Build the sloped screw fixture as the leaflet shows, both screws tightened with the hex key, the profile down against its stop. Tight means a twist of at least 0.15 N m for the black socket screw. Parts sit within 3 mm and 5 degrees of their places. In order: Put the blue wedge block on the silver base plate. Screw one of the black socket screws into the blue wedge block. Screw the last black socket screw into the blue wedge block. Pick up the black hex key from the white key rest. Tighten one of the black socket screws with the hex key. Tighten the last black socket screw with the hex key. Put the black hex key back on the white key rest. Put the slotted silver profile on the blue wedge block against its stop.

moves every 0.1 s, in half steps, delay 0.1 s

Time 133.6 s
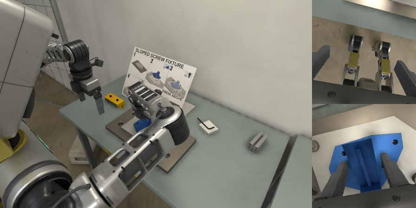C539 R493660412517597519576500435056e511590336 L441619391500600500576500435110e384584430

R493418492
R496414495
R498418499
R500438500
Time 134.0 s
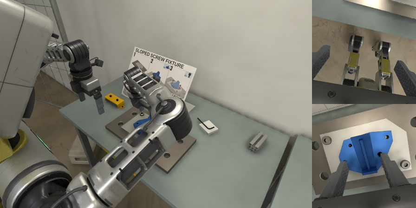C539 R492642410517597520576500435056e511581333 L441619391500600500576500435110e384584430

R500464500
R500484500
hold
hold
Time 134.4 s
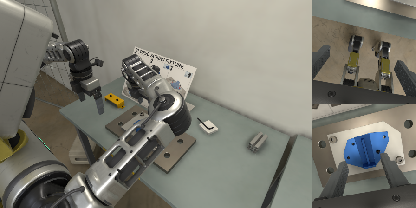C539 R492633410517597519576500435056e510577332 L441619391500600500576500435110e384584430

hold
B504500500
B514500500
B528500500
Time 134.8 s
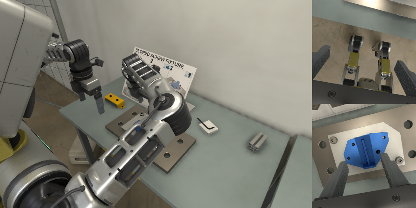C539 R492632410517597520576500435056e510577333 L441618392500600500576500435110e384584430

B542500499
B551500499
B556500500
B557500500
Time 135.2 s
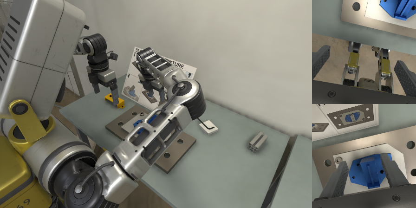C539 R505633425517597519576500434056e521577345 L454619406500600500576500435110e395584443

B553500499
B544500499
B533500500
B519500500
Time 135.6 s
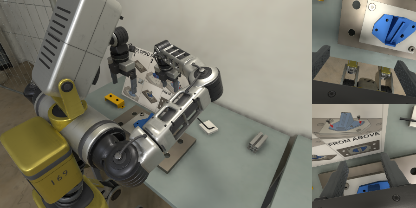C539 R520633442517597519575500434056e537577363 L469619423500600500576500434110e411584461

B506500499
B500500495
B500500493
hold
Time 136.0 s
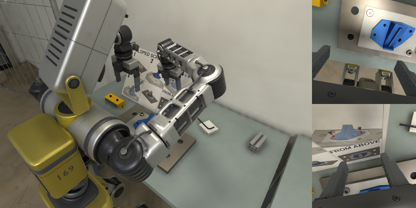C539 R523632443517597519575500434056e540577366 L471618425500600500575500434110e415584465

hold
hold
hold
hold
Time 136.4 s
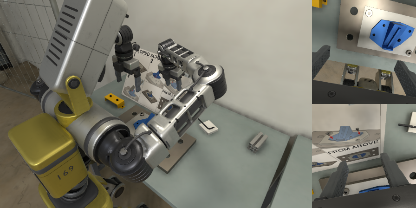C539 R523633443517597519575500433056e540577365 L472619425500600500575500433110e416584465

L493510512500492500460e481494501
L483524525500482500460e460492502
L472544546500468500460
L462560566500456500461
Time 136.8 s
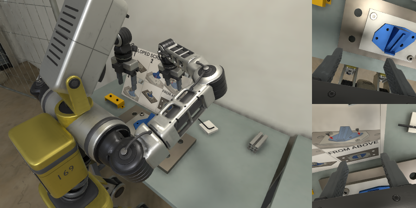C539 R523633443517597519575500433056e540577365 L470622429500600500581500441061e411583465

L454570577500448500500
L453574579500446500500
L453574579500444500500
L453574579500444500500
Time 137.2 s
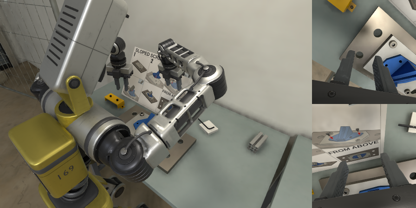C539 R523633443517597519575500433056e540577365 L460638446500600499597500477032e394593466

L452574581500446500500
L452574581502446501500
L456574574503450499500
L462572563503456499500
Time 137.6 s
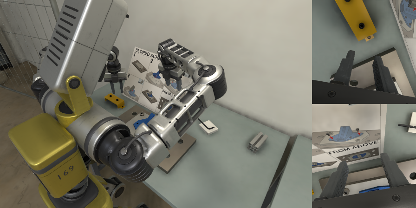C539 R523633443517597519575500433056e540577365 L449655464500600499598500519032e378601463

L476560539502474501500
L492546514500490500500
L501524503
L501508498
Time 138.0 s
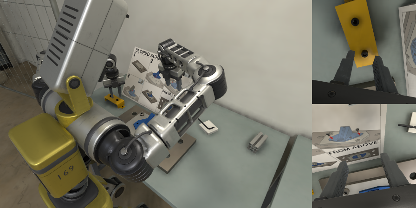C539 R524633443517597519575500433056e540577365 L444667471500600499593501536032e374605461

L501500498
hold
hold
L502504501500502500500
L503510499
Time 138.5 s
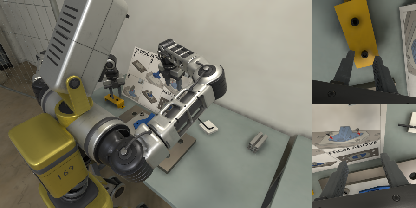C539 R523633443517597519575500433056e540577365 L445667471500600500593500536032e374605461

L503518499500504500500
L503522499500506500500
L501518498
L501512498500502500500
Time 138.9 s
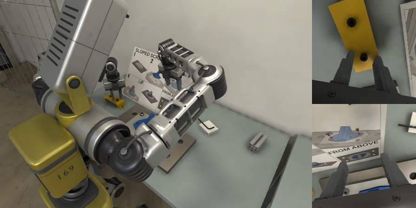C539 R523633443517597519575500433056e540577365 L445671471500600500595500532032e374606461

L501506498
hold
hold
L500500500500502500468
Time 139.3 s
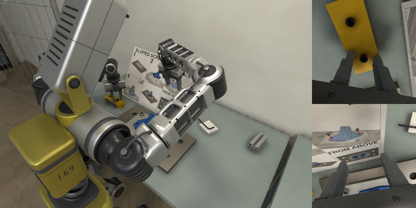C539 R523633443517597519575500433056e540577365 L445673470500600500595500532032e375607462

hold
hold
hold
L500496500
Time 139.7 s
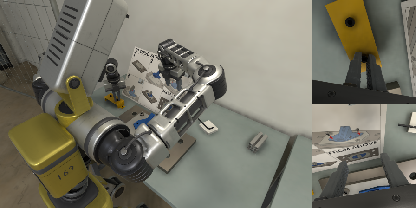C539 R523633443517597519575500433056e540577365 L445672470500600500595500531011e375607462

L500490500
L500478500
L500466500
L500464500
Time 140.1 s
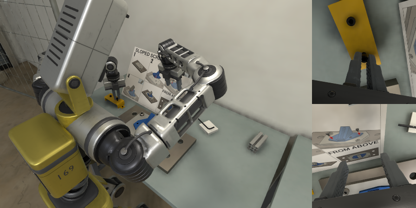C539 R523633443517597519575500433056e540577365 L445669470500600500595500531011e374606461

L500472500
L500484500
hold
hold
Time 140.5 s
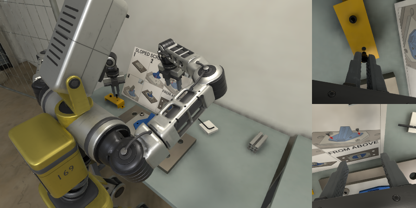C539 R524633443517597519575500433056e540577365 L445664470500600500595500531011e374605461

hold
R505508487502492501474 L500484500500498500500
R513518473501480503500 L500464500
R524532449502464504500 L504436498500498500500
R532546431506450506500 L509416492500496500500e508470502
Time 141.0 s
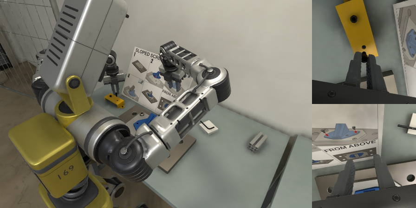C539 R525635440515597521579501439030e544578362 L445660470500600500595500532011e374604461

R543554425509442505500 L525426473500496500500
R549556431511438504500 L545450454502496501500
R558556450515438502500 L564476435499496502500
R568556470516438500500 L577492422499496502500
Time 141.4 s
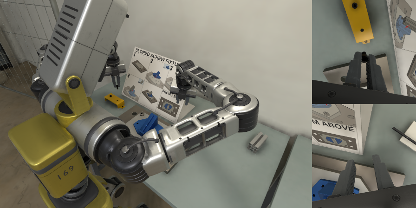C539 R534646425501595531597506477030e558587340 L451645465500600501594500535011e379598463

R578556492517440498500 L580502417500496500500
R585556512520440497500 L581502418499494497500e597490511
R582558521521444496500 L581500418e604488504
R569556523519454495500 L581500418498496499500e609488495
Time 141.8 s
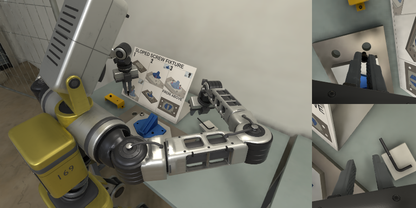C539 R551658422485590540597506524030e562600329 L468644447500600501592500538011e400596468

R538548522514472496500 L581502415500496500500e612486485
R507538520 L580500417500496500500
R495520513501498498500 L581498418499494497500
L581500418
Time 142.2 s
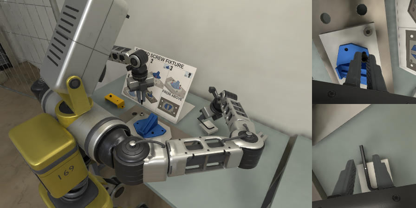C539 R560669427477586545589500545030e561609332 L487644428499600501591501541011e425594465

L577504422500496500500
L568512428500496500500
L552528445
L537546463499498497500
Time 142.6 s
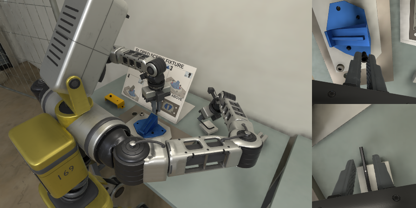C539 R560670428477587545589500545030e561609333 L504645411499600500590501544011e447594454

L519562483
L505566496
R500500500 L500552500e503522499
L500534500e500508500
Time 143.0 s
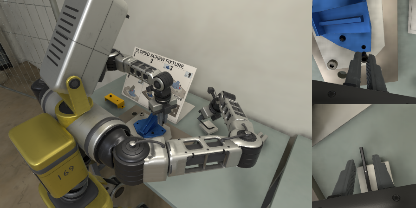C539 R560670428477587545589500545030e561609333 L509658406500600500589500545011e452600451

L500516500e500502500
Le500502500
hold
hold
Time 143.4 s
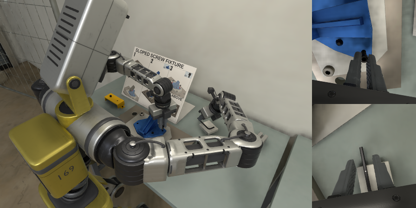C539 R560670428477587545589500545030e561609333 L509662405500600500589500545011e452601451

L502502501500490500500
L500506500500482500500
L499510497500486500500
L501514498500492500500
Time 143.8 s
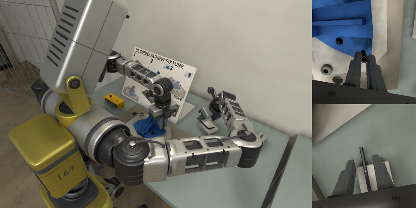C539 R560670428477587545589500545030e561609333 L509663406500600500586500551011e452602451

L500516500
L500514500
L500510500
L500506500500508500500
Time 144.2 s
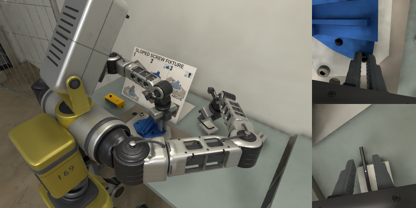C539 R560670428477587545589500545030e561609333 L509666405500600500584500554011e453604450

L500502500500548500500
L500502500500592500500
L500502500502614501500e500496500
L500502500500618500500
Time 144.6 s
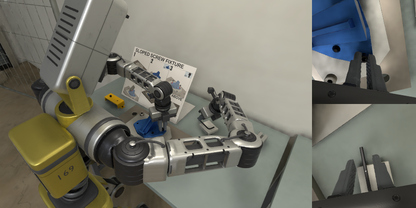C539 R560670428477587545589500545030e561609333 L509666405500600500598500521011e453604450

L502502501500616500500
L502502501500616500500e500498500
L502502501500616500500
L502502501500616500500
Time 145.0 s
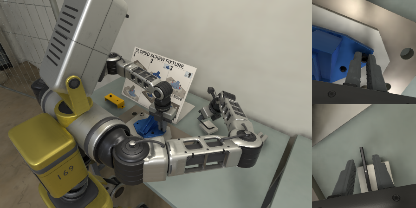C539 R559670428477587545589500546030e561609333 L509666405500600500578500437011e453604450

L502502501500616500500e500500500
L502502501500616500500
L502502501500616500500
L502502501500616500500e504496498
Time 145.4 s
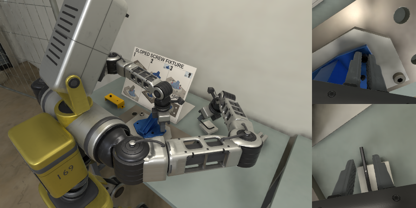C539 R560670428477587545589500546030e561609333 L508666405500600500500500400011e453604450

L502502501500616500500
L503502499500616500500
L503502499500616500500e500498500
L501502498500616500500
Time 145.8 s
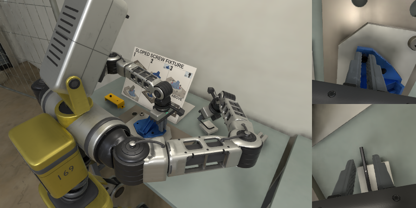C539 R559670428477587545589500545030e561609333 L509666405500600500422500437011e453603450

L501502498500616500500
L501502498500616500500e499496502
L501502498500616500500
L500502500500616500500
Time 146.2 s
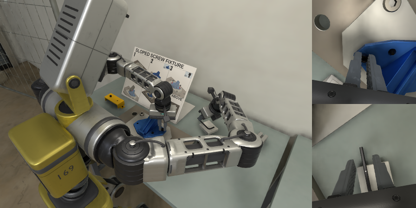C539 R560670428477587545589500545030e561609333 L509666405500600500402500521011e453603450

L500502500500616500500
L500502500500616500500e499496502
L500502500500616500500
L500502500500616500500
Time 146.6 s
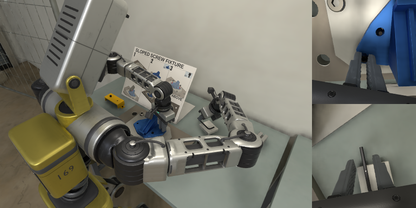C539 R560670428477587545589500545030e561609333 L509666405500600500454500589011e453603450

L500502500500616500500
L500502500500608500515e499498502
L500502500500566500510
L500504500500522500500
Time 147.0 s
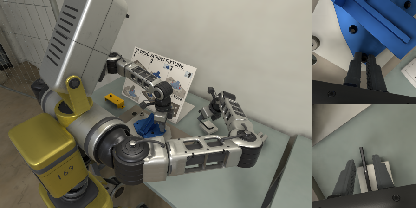C539 R560670428477587545589500545030e561609333 L509666405500600500538500592020e453603450

hold
L500500500500492500500
L500500500500450500500
L500500500500406500500
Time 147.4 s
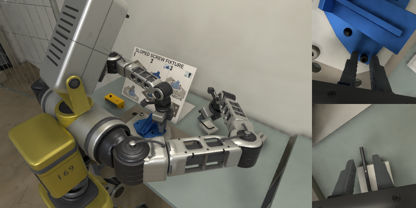C539 R560670428477587545589500546030e561609333 L509667405500600500545500589021e453603450

L499498502500388500500e502496501
L499498502500384500500
L500500500500384500500
L500502500500384500500
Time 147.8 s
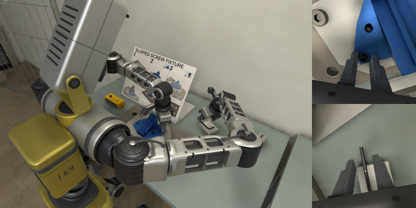C539 R560670428477587545589500546030e561609333 L509667405500600500468500595021e453603450

L500500500500384500500e503494499
L500498500500384500500
L501498498500384500500
L500500500500384500500
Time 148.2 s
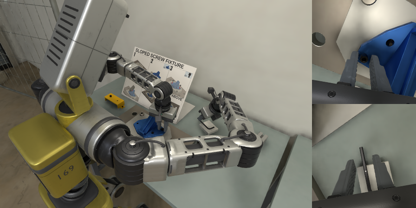C539 R560670428477587545589500545030e561609333 L509667405500600500406500535021e453603450

L500500500500386500500
L500500500500386500500e499494502
L500500500500384500500
L500500500500384500500
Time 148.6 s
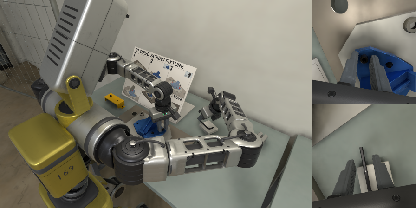C539 R560670428477587545589500545030e561609333 L509667405500600500413500450021e453603450

L500500500500384500500
L500500500500384500500e500500500
L500500500500384500500
L500500500500384500500
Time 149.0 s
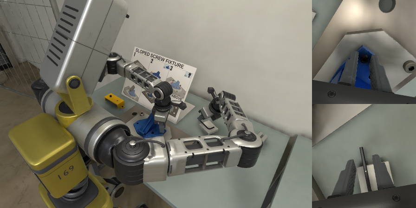C539 R560670428477587545589500546030e561609333 L509667405500600500484500401021e453603450

L500500500500384500500e500500500
L500500500500384500500
L500500500500384500500
L500500500500384500500e500500500
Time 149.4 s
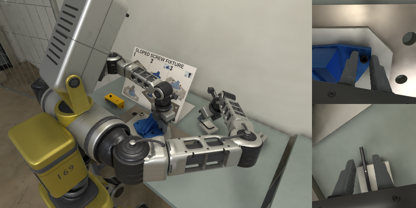C539 R560670428477587545589500546030e561609333 L509667405500600500567500426021e453604450

L500500500500384500500
L500500500501394498500
L500500500500434500500
L500500500500476500500
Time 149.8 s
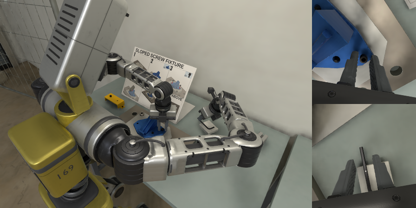C539 R560670428477587545589500546030e561609333 L509667405500600501600500502021e453604450

hold
hold
L500500500500502500488
hold
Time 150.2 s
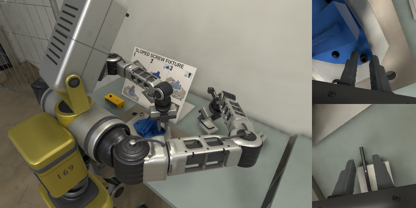C539 R560670428477587545589500546030e561609333 L509667405500600501599500513021e453605450

hold
hold
L500500500500508500500
L500500500500550500497e499490502
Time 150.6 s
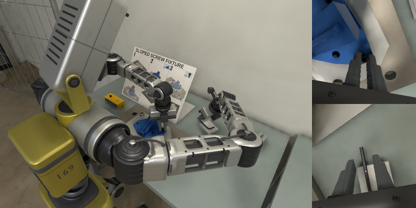C539 R560670428477587545589500546030e561609333 L509666405500600501599500512011e453605450

L501500498500594500497
L501500498500612500500
L501500498500616500500
L501500498500616500500e500496500
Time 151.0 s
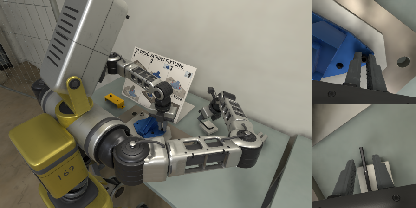C539 R560670428477587545589500545030e561609333 L509667405500600501589500455011e453604450

L501500498500616500500
L501500498500616500500
L501500498500616500500
L501500498500616500500e500498500
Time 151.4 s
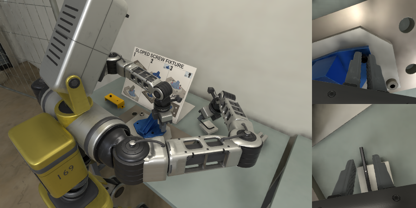C539 R560670428477587545589500546030e561609333 L509667405500600500521500402011e453604450

L499500497500618500500
L499500497500618500500
L499500497500616500500e504496498
L499500497500616500500
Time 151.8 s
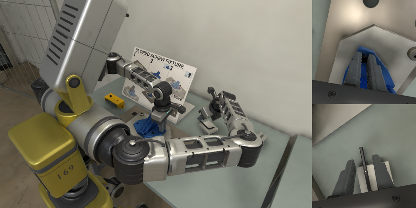C539 R560670428477587545589500546030e561609333 L509667405501600500437500423011e453604450

L499500497500616500500
L499500497500616500500e500498500
L498500499500616500500
L498500499500616500500
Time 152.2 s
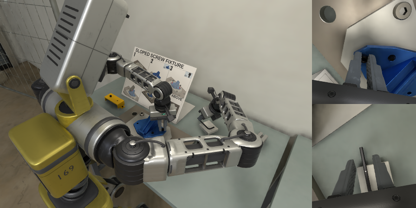C539 R560670428477587545589500545030e561609333 L509667405500600500400500500011e453603450

L498500499500616500500e499496502
L498500499500618500500
L498502499500618500500
L498502499500616500500
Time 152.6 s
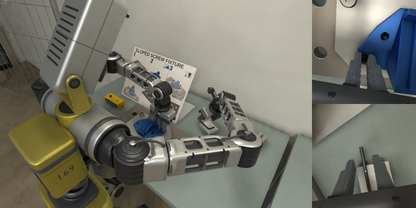C539 R560670428477587545589500545030e561609333 L509667405500600500437500578011e453603450

L498502499500616500500e503496499
L500502500502616501500
L500502500502608501509
L500502500500566500500
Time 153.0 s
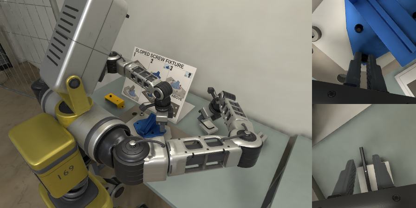C539 R560670428477587545589500546030e561609333 L509667405500600500521500598011e453602450

L499500502500514500500
L499498502500454500500
L500500500500408500500e499496502
L500500500500388500500
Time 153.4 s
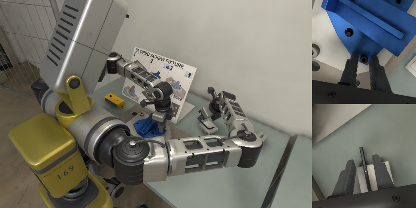C539 R560670428477587545589500545030e561609333 L508667405500600500534500594020e453603450

L503500499500384500500
L500500500498384499500
L500500500500384500500e499496502
L500500500500384500500
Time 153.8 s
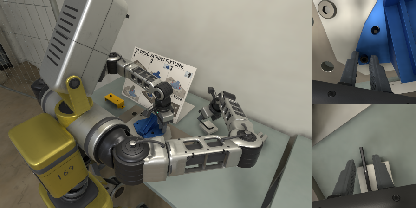C539 R560670428477587545589500545030e561609333 L509667405500600499450500587020e453604450

L501500498500384500500
L500500500500384500500
L500500500500384500500e499494502
L500500500500384500500
